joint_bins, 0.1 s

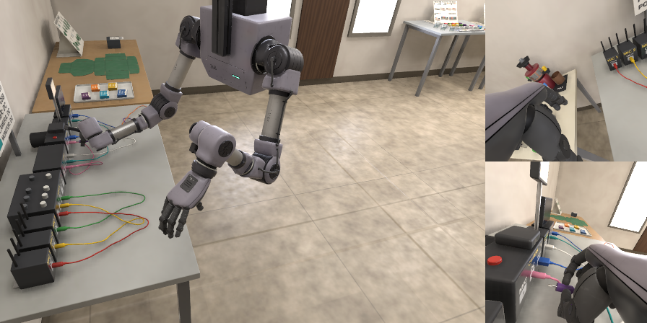R joints 16 12 63 -39 -92 136, 450 -531 58, 21 -39 -90, -64 -75 17, 0, tips 15 36 109, 22 55 110, 5 45 62, -12 43 55, -28 40 50. L joints 19 13 118 13 -99 6, 521 322 263, 0 0 -100, -100 0 0, 96, tips 15 12 123, 26 -106 124, 5 -106 125, -16 -106 122, -40 -102 103. Torso joints 585. Base. Camera 890 858 897, -61 -55 -57, -71 71 6

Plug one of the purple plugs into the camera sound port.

132 127 118 127 133 131 0 128 130 127 128 127 127 128 128 128 128 128 128 128 128 128 128 128 128 128 128 128 255 128 128 128 128 128 128 128 128 128 128 128 128 128 128 128 128 128 128 128
